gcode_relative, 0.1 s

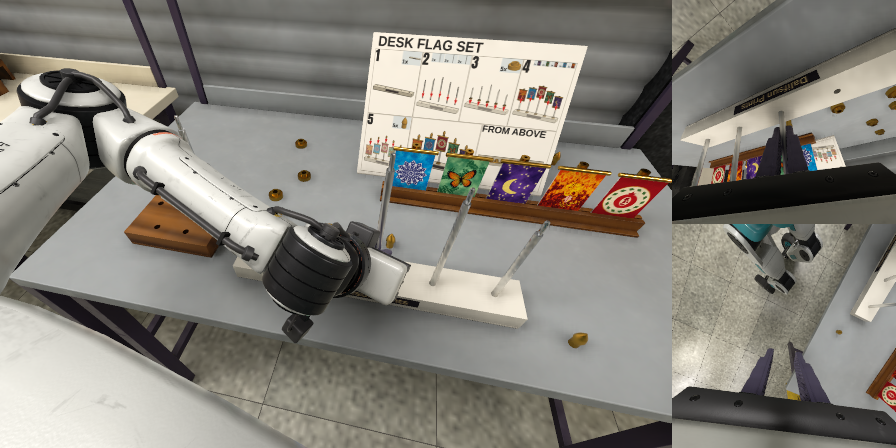R 300 -361 268, 0 1 -100, 87 49 0, 38. L 449 98 74, 69 -9 -71, 12 99 0, 9. Base. Head 25 48. Camera 142 33 486, 61 28 -74, 42 -91 0

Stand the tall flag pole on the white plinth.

T2 G91 G1 X-0.1 Y0.4 Z0.0 A0.0 B0.0 C0.0 S36.1
